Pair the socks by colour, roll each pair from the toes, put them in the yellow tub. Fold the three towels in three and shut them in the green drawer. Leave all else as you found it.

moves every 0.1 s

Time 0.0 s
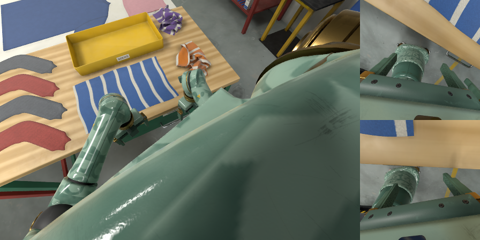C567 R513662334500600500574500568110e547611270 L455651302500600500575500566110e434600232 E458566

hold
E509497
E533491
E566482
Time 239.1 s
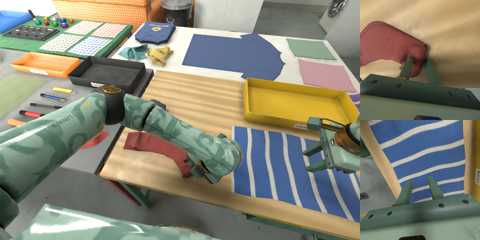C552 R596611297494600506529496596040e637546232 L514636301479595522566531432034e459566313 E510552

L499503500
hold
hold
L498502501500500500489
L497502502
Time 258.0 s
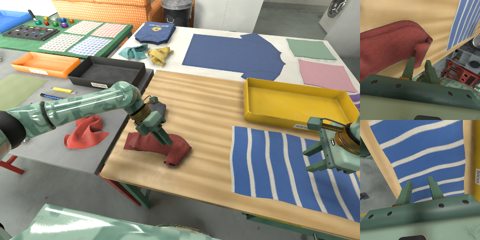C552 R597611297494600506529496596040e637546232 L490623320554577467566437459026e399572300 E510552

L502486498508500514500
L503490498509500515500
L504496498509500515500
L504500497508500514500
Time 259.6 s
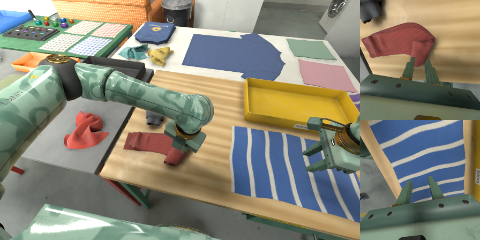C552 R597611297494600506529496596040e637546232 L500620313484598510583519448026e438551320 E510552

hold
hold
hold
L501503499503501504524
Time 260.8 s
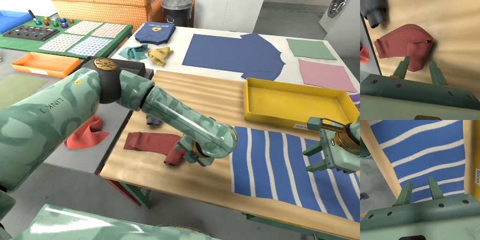C552 R596611297494600506529496596040e636546232 L503629312461588526572547449050e460552317 E510552

L498509501
L498509501
L497509501
L497508501
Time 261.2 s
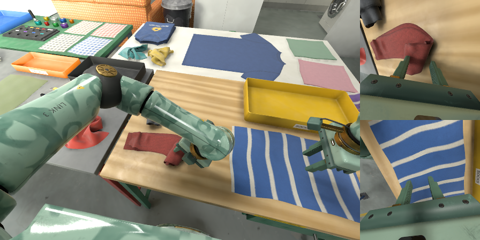C552 R597611297494600506529496596040e637546232 L502633313461588526572547449050e459555317 E510552

L498507501
L498505501
L499503501
L499502500
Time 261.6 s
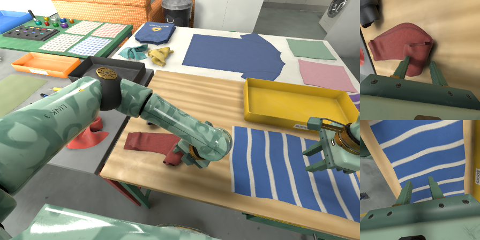C552 R597611297494600506529496596040e637546232 L502635314462589526572546449050e459557317 E510552

L499502500501500500500
hold
hold
L498503501500500500485
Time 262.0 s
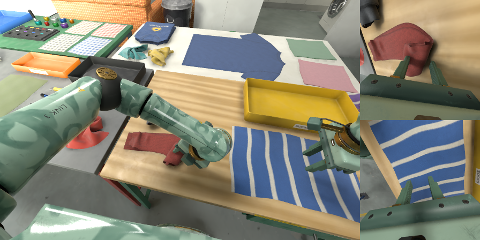C552 R597611297494600506529496596040e637546232 L502635314462589527573546449050e459557317 E510552

L497505502
hold
L498501501
hold
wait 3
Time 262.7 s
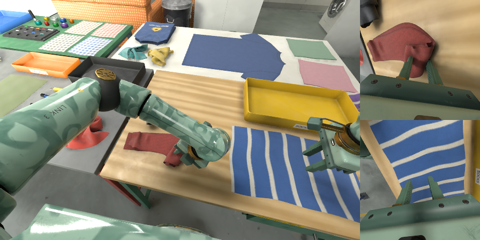C552 R596611297494600506529496596040e636546232 L501636314462589527573546449035e458557317 E510552

hold
L497502502501500501490
L496502503501500501490
L496502503500500501490
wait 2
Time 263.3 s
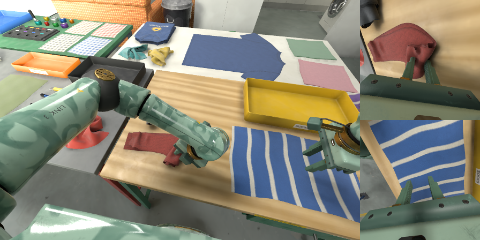C552 R597611297494600506529496596040e637546232 L500636314462588526572547449025e457557317 E510552

L499500500501500500495
hold
hold
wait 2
L500500500500500500490
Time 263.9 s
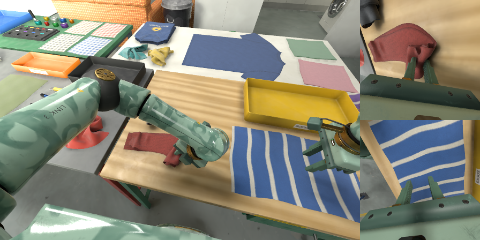C552 R597611297494600506529496596040e637546232 L500636314462588527572547449020e457557317 E510552

L499500500500500500490
L498500501500500500494
L498501501500500500494
L499501500
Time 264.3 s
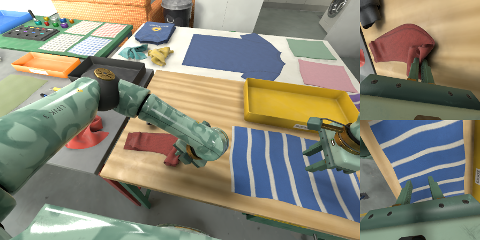C552 R597611297494600506529496596040e637546232 L500636315461588527572547449008e457557317 E510552

hold
hold
L499499500498499497500
L499496500496499494500
L498495500495499492500e477504503
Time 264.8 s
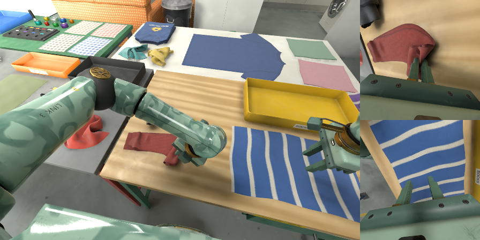C552 R596611297494600506529496596040e637546232 L500635315465590524574543449008e454557318 E510552

L497494501494499491500
L498493501493499490500
L498493500493499490500
L497494501493498489500
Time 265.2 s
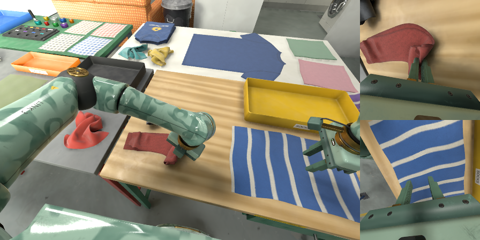C552 R597611297494600506529496596040e637546232 L499632315478596515580526447008e442558318 E510552

L496495502493498489500
L495494502494498489500
L494494502494497488500
L494495501493497488500
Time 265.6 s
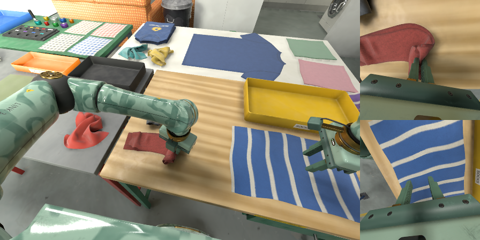C552 R597611297494600506529496596040e637546232 L497629316495600504585506448008e428560317 E510552

L494495502492497488500
L494496502492497488500
L494497502493496488500
L494498502494496487500
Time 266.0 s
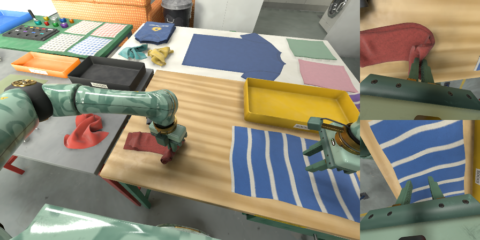C552 R597611297494600506529496596040e637546232 L494628317513599493587485453007e416562313 E510552

L493499503494496487500
L492499503494496487500
L493499503494496487500
L493499503494496488500
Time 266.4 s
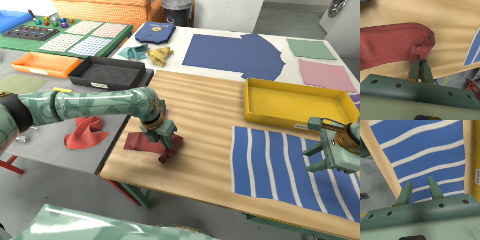C552 R597611297494600506529496596040e637546232 L492627318531594486585466459007e404565306 E510552

L493500503495496488500
L493501503496496488500
L493501502496496489500
L494503502495496489500
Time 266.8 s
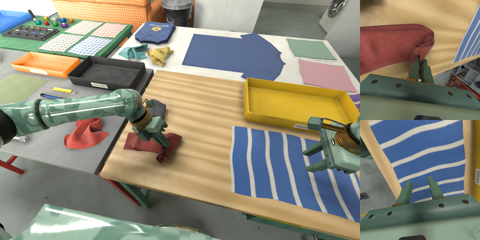C552 R597611297494600506529496596040e637546232 L488628320550585481579447469007e396568300 E510552

L494506502496496489500
L493508503497496489500
L494508503497496490500
L495507502497497492500
